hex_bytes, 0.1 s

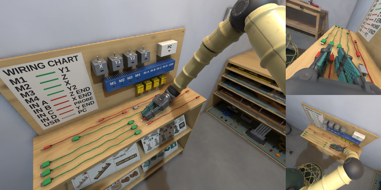R 25 558 490, -74 30 -60, -63 0 78, 20. Camera 1387, 0 64 77, 100 -1 0

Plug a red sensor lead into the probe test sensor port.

800800800800800800FFF
